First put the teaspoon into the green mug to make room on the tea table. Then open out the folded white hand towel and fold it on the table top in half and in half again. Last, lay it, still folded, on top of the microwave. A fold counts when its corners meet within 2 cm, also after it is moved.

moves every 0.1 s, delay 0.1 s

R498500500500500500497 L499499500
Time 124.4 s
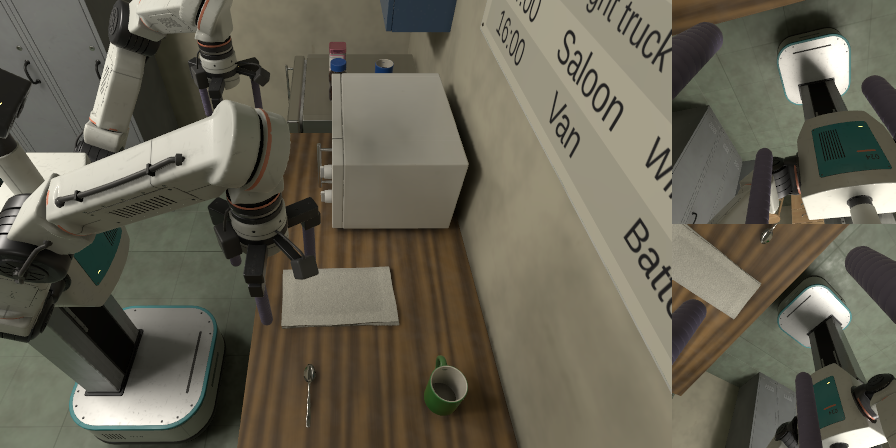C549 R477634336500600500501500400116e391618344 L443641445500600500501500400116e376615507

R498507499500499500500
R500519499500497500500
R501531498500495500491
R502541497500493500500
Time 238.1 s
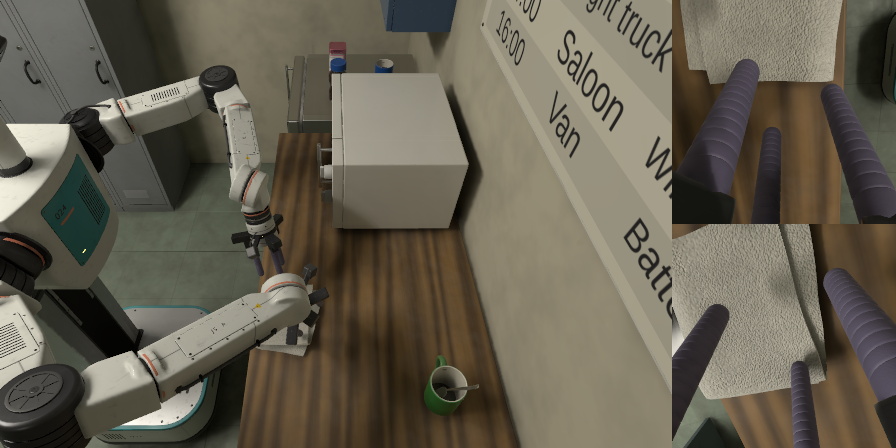C549 R483732374505591541590478538082e401651292 L459730401520594474402517487057e421659508

R516500474 L484505459511502493500e515488440
R510500483 L484505460511501493505e511495441
R505499493 L484505461510501493500e507500440
R501499499 L485504462510502493503e503501441
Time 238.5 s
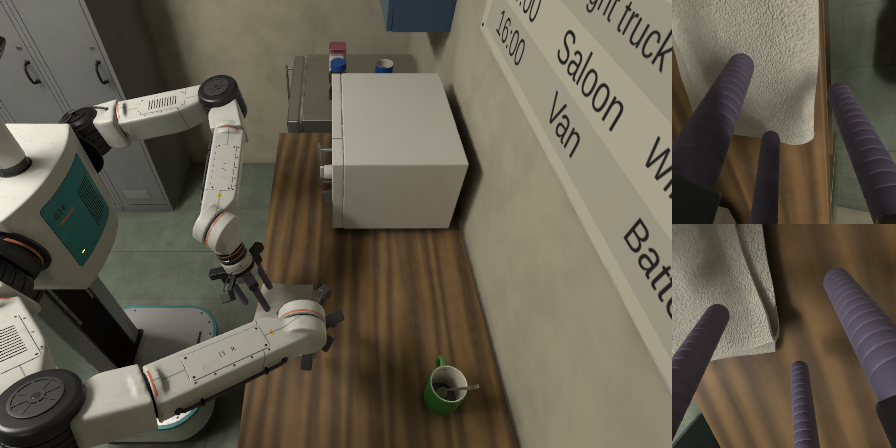C549 R490732363505591541590478538082e401652292 L453733382530595490405529493067e426655481

L487503468508502494500e499498449
L490502478505501495500e497498463
L494501489503500497500
L497499497
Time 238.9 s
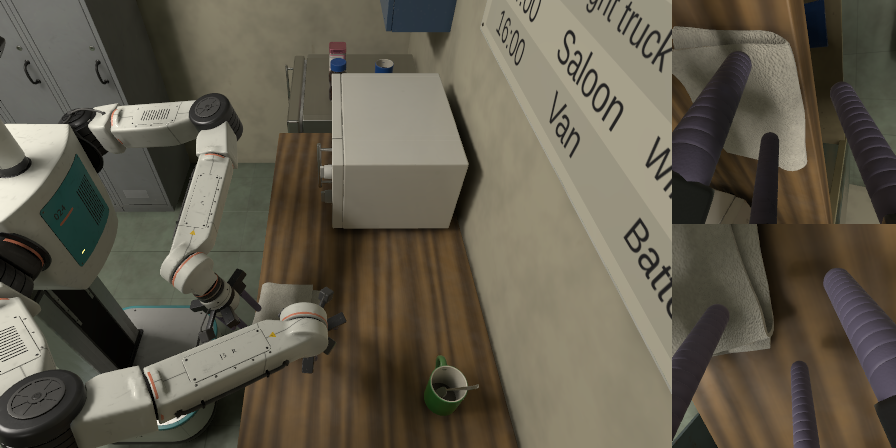C549 R490732363505591540590478538082e402652292 L448735369537593500407537499070e425653464

hold
hold
hold
hold
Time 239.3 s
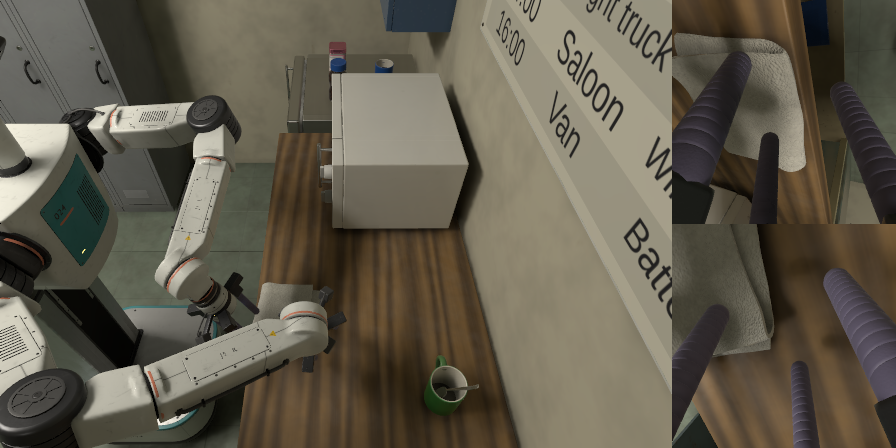C549 R490732363505591540590478538082e402652292 L448735369538593501407538499070e425653464

hold
R499498502
hold
hold
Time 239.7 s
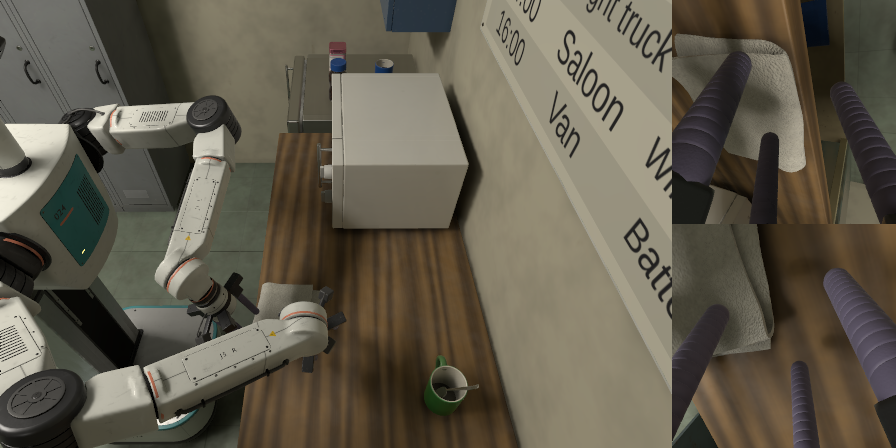C549 R490732363505591540590478538082e402652292 L448735369538593501407538499070e425653464

hold
R499509500 L502510499
R499518500 L504520497
R499518501 L504521497e502518496
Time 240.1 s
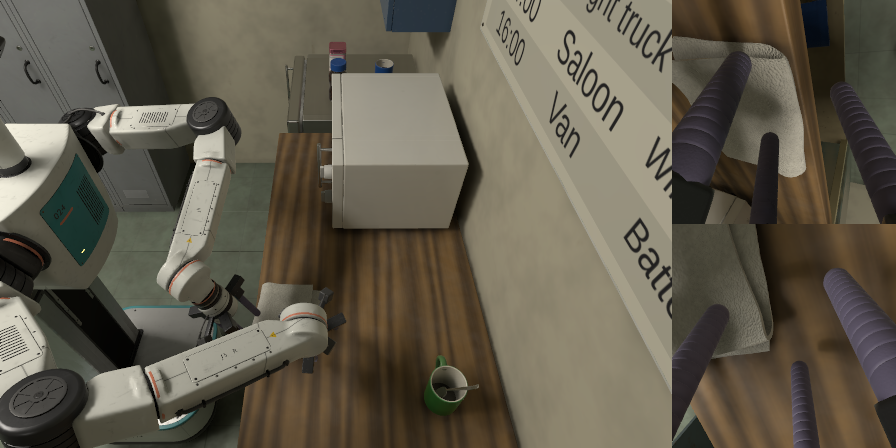C549 R490736363505591540590478538082e402654292 L449740368538593501407538499070e425655462

R499513501 L502517499499501500500e502516499
R498509501500500500500 L499514501e501512498
R498507502 L498511502500500500500e501511498
R498503501 L492506500
